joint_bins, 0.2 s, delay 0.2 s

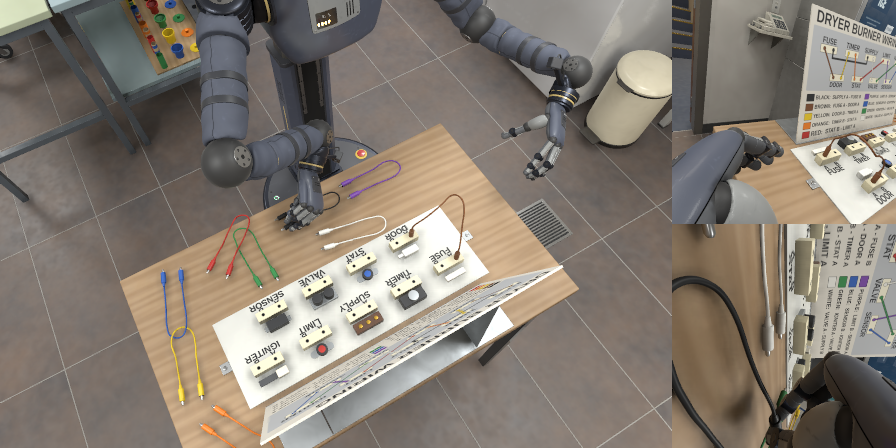R joints 78 29 -138 124 25 -115 97, 368 -285 34, 1 -80 -60, 100 1 0, 0, tips 15 36 125, 16 58 126, 6 44 67, -10 42 60, -22 40 54. L joints 17 32 2 88 88 -74 0, 539 236 140, -15 -79 -59, -96 25 -9, 96, tips 15 12 123, 21 -106 124, 4 -106 125, -13 -107 122, -28 -104 102. Torso joints 764. Camera 941 -442 1131, -42 20 -89, 51 86 -4

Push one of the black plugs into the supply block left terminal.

132 131 130 131 129 133 126 0 128 128 128 128 128 128 128 128 128 128 128 128 128 128 128 128 128 128 128 128 128 128 255 128 128 128 128 128 128 128 128 128 128 128 128 128 128 128 128
